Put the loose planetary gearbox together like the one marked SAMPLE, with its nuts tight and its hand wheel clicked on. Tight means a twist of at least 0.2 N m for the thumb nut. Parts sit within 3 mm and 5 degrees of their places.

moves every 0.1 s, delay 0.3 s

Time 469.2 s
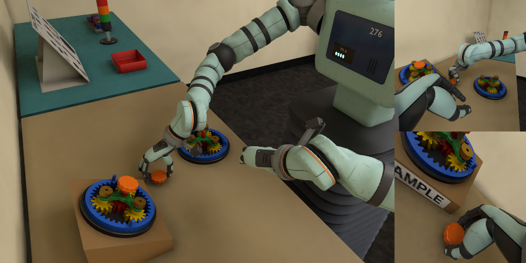C537 R473649402501600501402501482038t513512605i517563605m504562605e519595478 L533615381511573567599500484003t512472604i513449606m505463562e619588319

R512459515i500492499
R522461527t501512498i500491498
R531469539t501514498e495496540
R536481546t501515498i499490498
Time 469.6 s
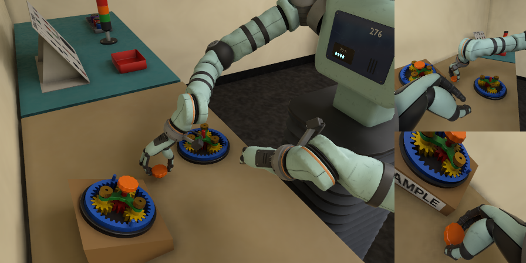C537 R474642404500600500402500482037t512512605i518562605m503561605e518594481 L533615381511573567599500484003t512472604i513449606m505463562e619588319

R539492549
R538498547501500499500t501514498m500496499
R535501542
R528501532
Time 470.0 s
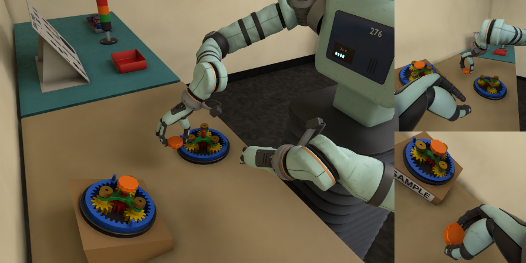C537 R489628421500600500402499481037t512513604i518562605m503561605e517594503 L533615381511573567599500484003t512472604i513449606m505463562e620588319

R519501522
R510503512501500499500
R505504506
hold
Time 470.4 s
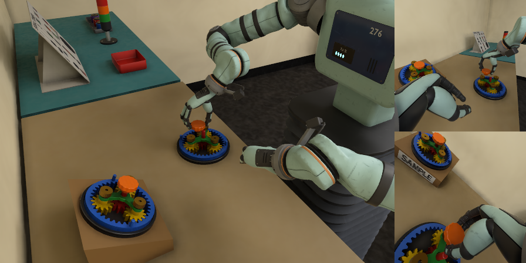C537 R502629437500600500402499481036t512513604i518562605m503561605e521594517 L533615381511573567599500484003t512472604i513449606m505463562e619588319

R501500501
hold
hold
R502499501
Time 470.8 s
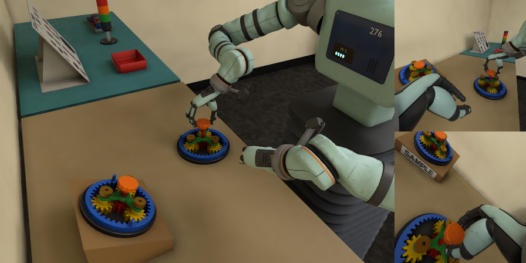C537 R504630439500600500402500481036t512513604i518562605m503561605e522595518 L533615381511573567599500484003t512472604i513449606m505463562e619588319

R503500502
R503502503
R503503503
R502503502
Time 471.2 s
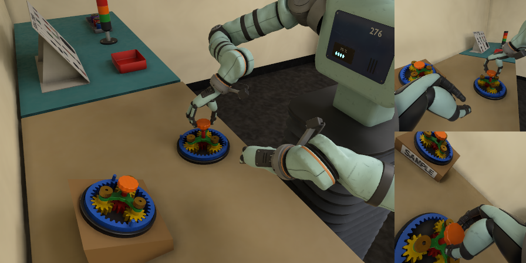C537 R504630440500600501402500481036t512513604i518562605m503561605e522595518 L533615381511573567599500484003t512472604i513449606m505463562e619588319

R501503501
R501503501
R501504501
R501505501
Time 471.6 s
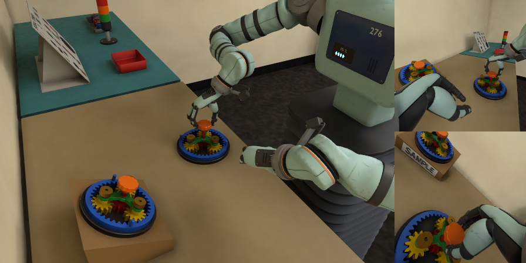C537 R505633440500600500402500481036t512513604i518562605m503561605e523596519 L533615381511573567599500484003t512472604i513449606m505463562e619588319

R501498501
hold
hold
hold
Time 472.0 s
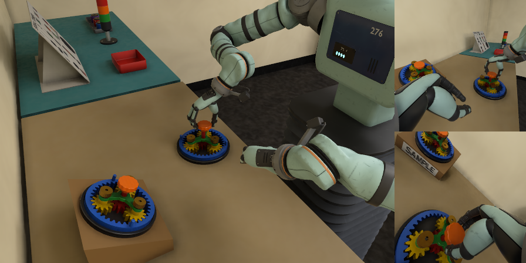C537 R505633441500600500402500481036t512513604i518562605m503560605e523596520 L534615381511573567599500484003t512472604i513449606m505463562e619588319

hold
hold
hold
R501498500
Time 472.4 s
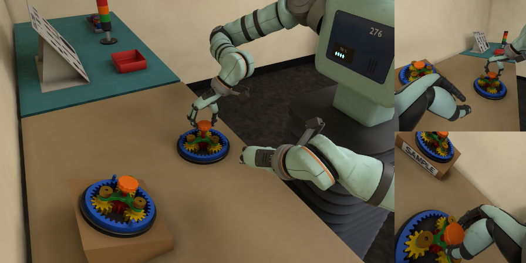C537 R505633441500600500402500481036t512513604i518562605m503561605e523596520 L533615381511573567599500484003t512472604i513449606m505463562e619588319

R501496500500500499500
R500497499501500498500
R499498499503500497500
R500500499502500497500
R501502499
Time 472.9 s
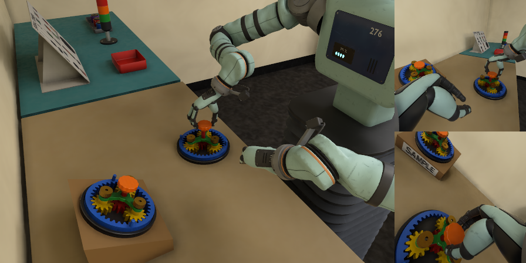C537 R505632440501600501402501481036t512513604i518562605m503561605e523596519 L533615381511573567599500484003t512472604i513449606m505463562e619588319

R501503500
R501505501
R501505501t501514498i500489498m500495499
R500498500
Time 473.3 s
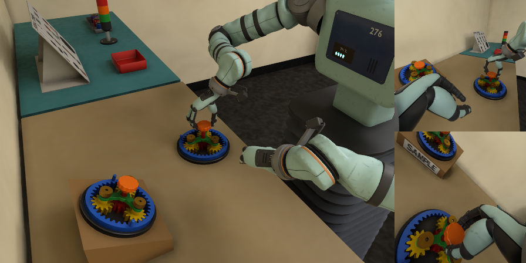C537 R505633440505600503402505481034t512514604i517561605m503560605e522596518 L533615381511573567599500484003t512472604i513449606m505463562e619588319

hold
hold
R502499501
hold
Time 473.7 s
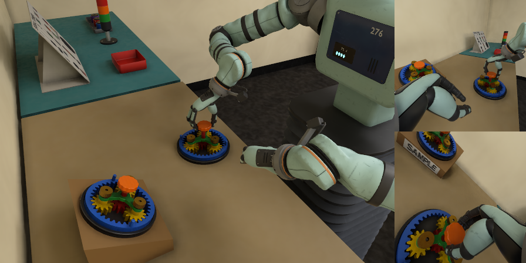C537 R505633440504600503402505481036t512512605i518562605m503560605e522595518 L533615381511573567599500484003t512472604i513449606m505463562e619588319

hold
hold
R501497501
R501496502500500501500
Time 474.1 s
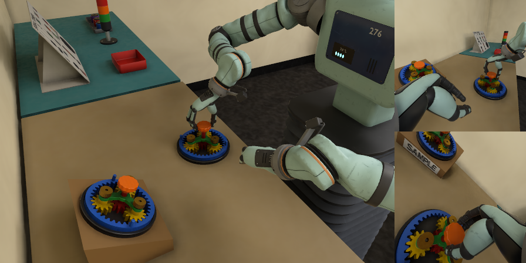C537 R505633440505600503402505481036t512512605i518562605m503560605e522596518 L533615381511573567599500484003t512472604i513449606m505463562e619588319

R502497503499500503500
R503499503498500504500t503516498
R503501502498500503500
R502502500
